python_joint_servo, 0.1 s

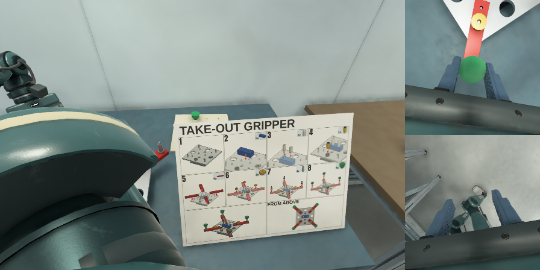R joints 102 97 -98 124 -89 94 -110, 309 -421 167, 0 0 -100, -68 -73 0, 60. L joints 82 127 -95 72 -66 98 -137, 41 662 147, 7 -40 -91, -98 -17 0, 37. Torso joints 407. Base. Head 50 40. Camera 84 65 524, 49 59 -64, 76 -64 0
right.servo_j([1.777, 1.691, -1.714, 2.163, -1.561, 1.634, -1.922])
right.gripper.move(0.060)
left.servo_j([1.434, 2.221, -1.663, 1.253, -1.144, 1.714, -2.383])
left.gripper.move(0.037)
torso.move(0.407)
base.move(0.000, 0.000, 0.000)
head.move(0.871, 0.699)

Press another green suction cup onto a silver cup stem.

left.servo_j([1.439, 2.222, -1.678, 1.255, -1.144, 1.703, -2.386])
left.gripper.move(0.000)
